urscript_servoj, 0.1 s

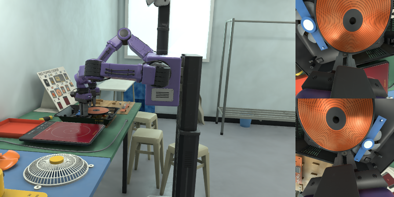R joints 134 22 20 107 -34 -49 -66, 477 -219 64, -3 0 -100, 90 44 -3, 16. L joints 94 5 73 78 -54 -89 -28, 488 -54 63, -3 -1 -100, -82 57 2, 16. Torso joints 734. Base. Camera 108 1468 510, 1 -98 -22, -100 -1 4
servoj([2.3305, 0.3901, 0.3426, 1.8692, -0.6003, -0.8577, -1.1449]) # right
rq_move(212) # right
servoj([1.6451, 0.0908, 1.2676, 1.3607, -0.9507, -1.5461, -0.4933]) # left
rq_move(212) # left
set_torso([0.734])
set_base([0.000, 0.000, 0.0000])

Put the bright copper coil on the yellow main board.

servoj([2.3146, 0.3808, 0.3405, 1.8613, -0.6053, -0.8506, -1.1427]) # right
rq_move(255) # right
servoj([1.6339, 0.0889, 1.2627, 1.3567, -0.9603, -1.5326, -0.5033]) # left
rq_move(255) # left
set_base([0.000, 0.000, 0.0003])
